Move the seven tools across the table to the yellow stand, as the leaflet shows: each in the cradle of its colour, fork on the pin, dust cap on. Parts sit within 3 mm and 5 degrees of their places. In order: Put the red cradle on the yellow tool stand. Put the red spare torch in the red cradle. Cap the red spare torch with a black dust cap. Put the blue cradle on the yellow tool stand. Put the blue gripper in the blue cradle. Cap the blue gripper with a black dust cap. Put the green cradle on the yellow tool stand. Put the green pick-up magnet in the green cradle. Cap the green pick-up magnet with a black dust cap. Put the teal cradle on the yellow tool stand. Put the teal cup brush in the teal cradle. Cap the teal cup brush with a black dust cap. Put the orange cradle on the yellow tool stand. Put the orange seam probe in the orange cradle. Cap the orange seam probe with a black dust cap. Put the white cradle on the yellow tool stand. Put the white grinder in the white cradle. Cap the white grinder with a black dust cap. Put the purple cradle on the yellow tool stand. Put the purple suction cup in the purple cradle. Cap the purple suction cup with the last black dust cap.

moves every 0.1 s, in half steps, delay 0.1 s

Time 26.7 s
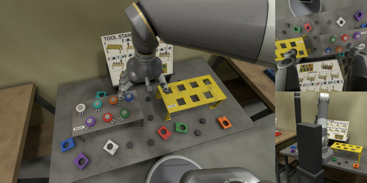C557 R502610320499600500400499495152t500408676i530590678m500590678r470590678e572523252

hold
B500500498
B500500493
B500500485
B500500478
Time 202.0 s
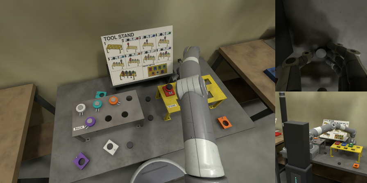C557 R581706405502600501597497523035t500470676i530526678m500528678r470526678e548605316

Rt500507497i500499499m500496498r500499499
Rm500495498
Rt500508498i500496500m500492498r500496499
hold
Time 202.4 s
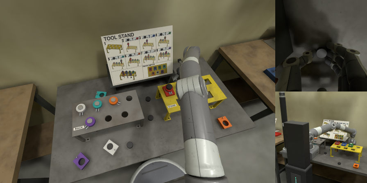C557 R581706405502600501597497524034t500472675i530525677m500529678r470525677e548605316

Rt500506499m500491498
Rm500490498
Ri500499500r500499500
Rr500499500
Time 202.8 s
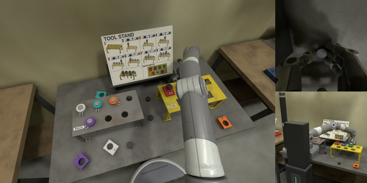C557 R581706405502600501597497524033t500473675i530522677m500529678r470522677e548605316

R500496500
R502488501
R508476501
R514462502
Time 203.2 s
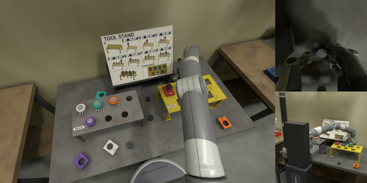C557 R582704405502600501597497524033t500473675i530521677m500529678r470521677e548604316

R516442503
R518424503
R512414503
R504412500
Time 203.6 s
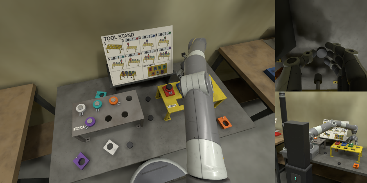C557 R585692406502600501597497524033t500473675i530521677m500529678r470521677e550598315

R501412498
R499414497
R500412500
R501412498
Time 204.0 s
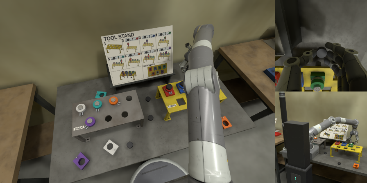C557 R586670405503600502597497524033t500473675i530521677m500529678r470521677e550589313

R502422479499500497500
R505434459
R506456440500500496500
R511480429
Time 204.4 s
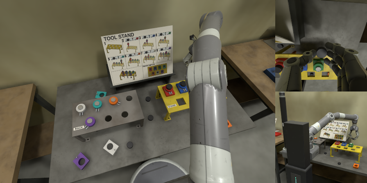C557 R587654399504600502597496524033t500473675i530521677m500529678r470521677e548577308

R510494421497502497500
R512498416498502495500e459438458
R510504421498500495500
R506512435
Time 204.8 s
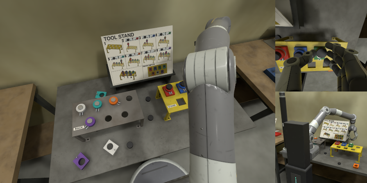C557 R589652381507600502597492523033t500473675i530521677m500529678r470521677e538559299

R504522460
R501528483
R497520497
R497508501499500497500
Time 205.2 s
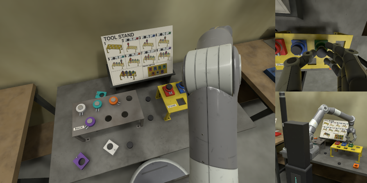C557 R590657374508600501597492523033t500473675i530521677m500529678r470521677e535554294

R500500500
hold
hold
R502502501
R502506501
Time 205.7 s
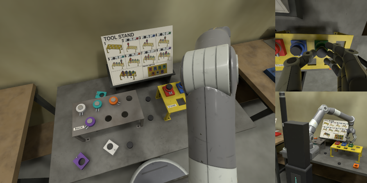C557 R590658374509600501597491523033t500473675i530521677m500529678r470521677e535555295

R504506500
R504504500
hold
hold
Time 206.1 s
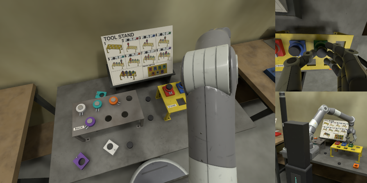C557 R591659374509600501597491523033t500473675i530521677m500529678r470521677e535555295

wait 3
R498502499
Ri500499500m500489498r500499500
R498502499
R500504500
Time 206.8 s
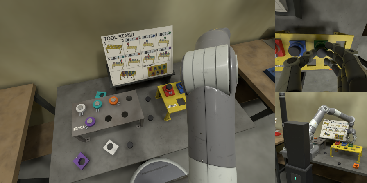C557 R591659374509600501597491523033t500473675i530521677m500529679r470521677e535555295

R502506501
hold
R500504500
R498504499
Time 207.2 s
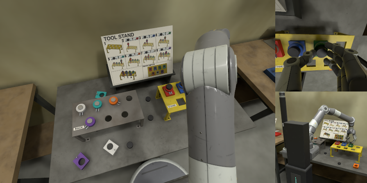C557 R591660374509600501597491523033t500473675i530520677m500529679r470520677e535556296

R498506499
R500506500
R500504500
R500504500
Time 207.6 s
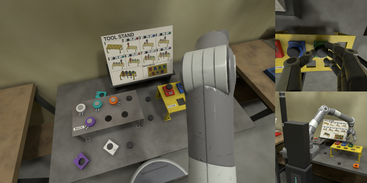C557 R591661374509600501597491523033t500473675i530520677m500529679r470520677e535556296

R500504500
R500504500
R500506500
hold
R500500500t500507499m500488497
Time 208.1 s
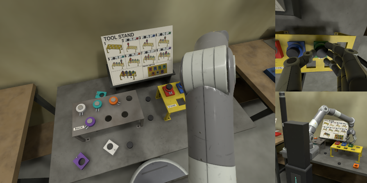C557 R591662374509600501597491523032t500473675i530520677m500529679r470520677e535556296

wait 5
Rt500505499m500490497
Rt500502500m500496499
Rt500499500i500501500m500501500r500501500
Rt500498500i500502500m500502500r500502500
Rt500497500i500504500m500503500r500504500
Rt500496500i500505500m500504500r500505500
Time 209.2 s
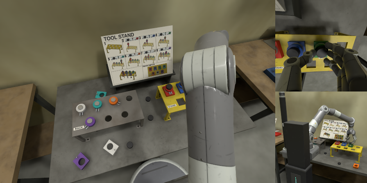C557 R591662374509600501597491523036t500472676i530521677m500531679r470521677e535556296

Rt500491500i500511501m500507500r500511501
Rt500493500i500511501m500503499r500510501
Rr500508501
Rm500499499
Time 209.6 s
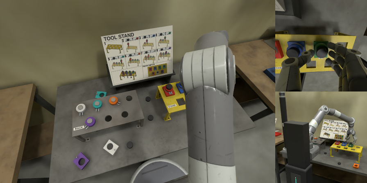C557 R591662374509600501597491523046t500467676i530528678m500535679r470528677e535556296

Rr500502500
hold
Rr500501500
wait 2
R500494500t500493500i500508500m500507500r500508500
R503486499t500484500i500516500m500515500r500516500
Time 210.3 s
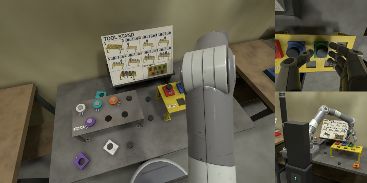C557 R591662374509600501597491523049t500463676i530534678m500535678r470534678e535556296

R504474500i500515500m500515500r500515500
R502464501
R496458500
R483458495i500502500r500502500
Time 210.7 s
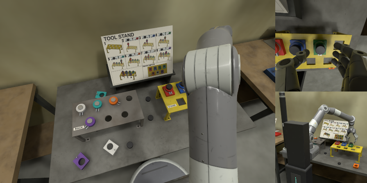C557 R591655374509600501597491523078t500449676i530549678m500550678r470549678e536554295

R451468488
R421480481499498502500
R404488480497492501500
R401494481498486499500
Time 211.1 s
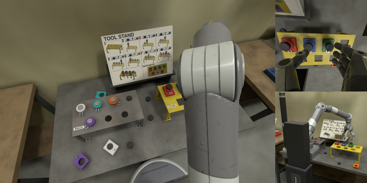C557 R578649371508600501597492525079t500448676i530550678m500551678r470550678e530549289

R401500481497480501500
R399502481497476501500
R399504481497474501500
R399504481497476501500
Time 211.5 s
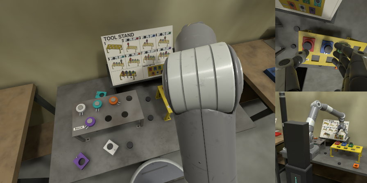C557 R556649367508600502591492540080t500448676i530550678m500551678r470550678e521543280

R399502481497476501500
R402502480497476503500
R400500479497476503500
R402498480497476501500
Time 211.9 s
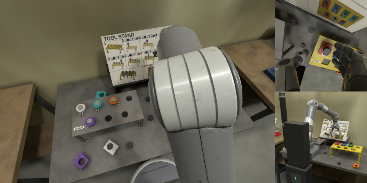C557 R533650362507600501582494557080t500448676i530550678m500551678r470550678e515540273

R400498479499474502500e470496474
R400500479499474502500
R401498481497476501500
R401498481497476503500
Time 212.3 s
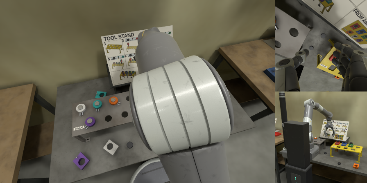C557 R511649357506600502569494572080t500448676i530550678m500551678r470550678e509538267

R399500481498476504500
R399502481499476502500
R401500481499476502500
R403498482498476504500
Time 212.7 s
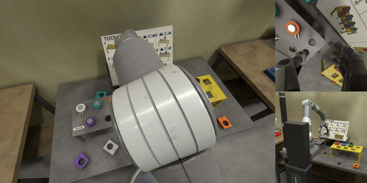C557 R488649353504600502555496584080t500448676i530550678m500551678r470550678e504539264

R406498481498476504500
R404498480498476504500
R401500481498474504500
R401502483499476502500
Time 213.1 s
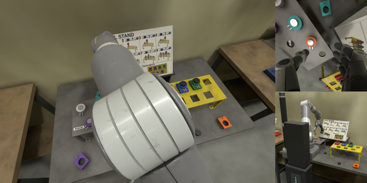C557 R469649349502600501540498592080t500448676i530550678m500551678r470550678e498541263

R401502492499476502500
R404502506498476504500
R410502531498480504500
R419504552498486504500
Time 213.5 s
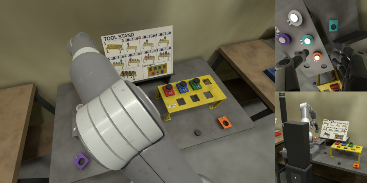C557 R444649348501600500520500598080t500448676i530550678m500551678r470550678e491548265

R438506563501492503500
R457506564
R469508563
R476524555
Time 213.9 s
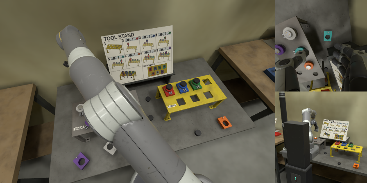C557 R432650360500600500514500599080t500448676i530550678m500551678r470550678e484566278

R479542548
R485550539
R496560524
R502564510
